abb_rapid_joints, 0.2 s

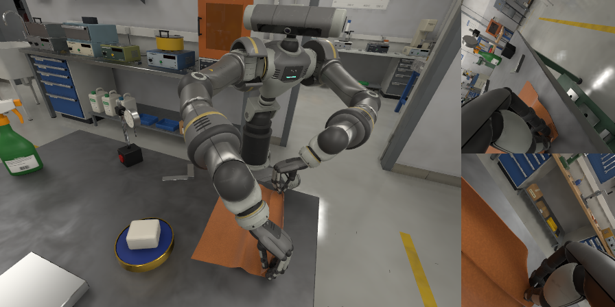R joints 109 53 -105 57 126 -43 -66, 765 -404 26, 18 -14 -97, 66 75 1, 0, tips 14 31 105, 18 43 106, 4 42 107, -11 39 102, -24 40 92. L joints 98 -5 -88 64 108 -58 -76, 570 -244 25, 17 -20 -96, 65 75 -4, 0, tips 11 -30 105, 18 -41 105, 2 -40 107, -10 -38 102, -23 -40 92. Torso joints 182. Camera 953 -603 453, -76 37 -53, 40 91 6
T_ROB_R: MoveAbsJ [108.9,53.2,-105.3,56.7,126.0,-42.5,-65.9], vmax, fine, tool0;
T_ROB_R: g_MoveTo 0.0;
T_ROB_R: Set_thumb [14.0,31.0,105.0];
T_ROB_R: Set_index [18.2,43.3,105.6];
T_ROB_R: Set_middle [3.8,41.5,107.1];
T_ROB_R: Set_ring [-10.8,38.5,102.4];
T_ROB_R: Set_little [-23.5,40.3,92.0];
T_ROB_L: MoveAbsJ [97.9,-5.5,-88.1,64.1,108.4,-58.2,-76.3], vmax, fine, tool0;
T_ROB_L: g_MoveTo 0.0;
T_ROB_L: Set_thumb [10.8,-30.2,105.0];
T_ROB_L: Set_index [18.4,-41.4,105.3];
T_ROB_L: Set_middle [2.1,-40.3,106.6];
T_ROB_L: Set_ring [-10.5,-37.8,102.5];
T_ROB_L: Set_little [-23.2,-39.7,92.1];
Set_torso [181.6];

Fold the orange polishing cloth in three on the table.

T_ROB_R: MoveAbsJ [108.8,53.9,-105.1,57.2,125.9,-42.6,-66.1], vmax, fine, tool0;
T_ROB_R: Set_thumb [14.8,48.8,98.2];
T_ROB_R: Set_index [17.0,34.2,101.8];
T_ROB_R: Set_middle [3.4,34.1,103.1];
T_ROB_R: Set_little [-23.4,40.3,92.0];
T_ROB_L: MoveAbsJ [97.8,-5.9,-88.3,64.2,108.1,-57.9,-75.7], vmax, fine, tool0;
T_ROB_L: Set_thumb [13.1,-40.3,101.9];
T_ROB_L: Set_index [17.3,-35.5,103.3];
T_ROB_L: Set_middle [3.1,-36.1,104.4];
T_ROB_L: Set_ring [-10.5,-37.7,102.4];
T_ROB_L: Set_little [-23.3,-39.7,92.1];
